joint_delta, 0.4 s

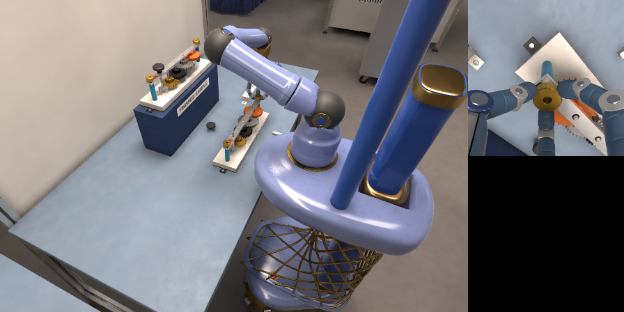R joints -8 68 -77 109 73 71 153, 377 -306 124, 0 0 -100, -36 93 0, 24, tips 0 -19 146, 19 11 146, -16 10 147. Torso joints 590. Base. Camera -8 682 822, 32 -62 -71, -89 -45 0

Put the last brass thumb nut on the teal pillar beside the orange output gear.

R504487508501489490412499t500499500i500500501m499500501 B500500500
